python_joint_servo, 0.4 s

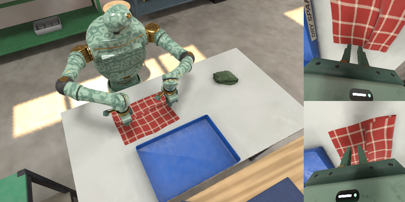R joints 123 27 -103 82 -109 104 -71, 607 -144 81, 0 0 -100, -100 -3 0, 20. L joints 98 24 -66 85 133 -141 22, 598 129 82, 1 1 -100, -100 -1 -1, 20. Torso joints 162. Base. Camera 1124 -188 992, -53 21 -82, 42 91 -4
right.servo_j([2.138, 0.467, -1.803, 1.435, -1.894, 1.807, -1.233])
right.gripper.move(0.020)
left.servo_j([1.712, 0.414, -1.143, 1.479, 2.313, -2.458, 0.389])
left.gripper.move(0.020)
torso.move(0.162)
base.move(0.000, 0.000, 0.000)

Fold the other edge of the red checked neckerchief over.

right.servo_j([2.139, 0.469, -1.802, 1.439, -1.894, 1.807, -1.231])
left.servo_j([1.713, 0.415, -1.144, 1.482, 2.315, -2.458, 0.392])
base.move(0.028, 0.011, 0.002)
